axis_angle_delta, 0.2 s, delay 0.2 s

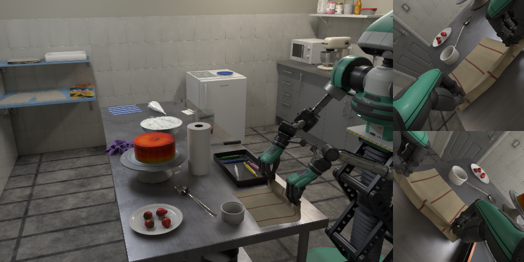R 522 -32 907, 0 0 -100, 96 27 0, 0, tips 15 41 124, 22 51 126, 3 47 125, -12 47 122, -28 49 109. L 519 154 909, 0 0 -100, -97 25 0, 0, tips 13 -41 125, 22 -50 125, 4 -51 125, -12 -47 122, -28 -49 109. Base. Camera 1200 1125 1594, -28 -90 -34, -95 30 -1

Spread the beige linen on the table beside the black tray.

right position: -3.5 0.0 -3.4; rotation: 0.27 0.96 -0.08 0.1; thumb: 0.4 3.4 -1.8; index: -0.4 -2.1 -1.0; middle: 0.2 -0.9 -0.5; ring: 0.0 0.1 0.0; little: 0.0 0.0 0.0
left position: -3.3 -0.1 -3.5; rotation: 0.02 1.00 0.04 0.1; thumb: 0.6 -3.5 -1.8; index: -0.4 2.0 -1.0; middle: 0.1 1.0 -0.5; ring: 0.0 0.0 0.0; little: 0.0 -0.1 0.0
base: 0.0 0.0 0.0
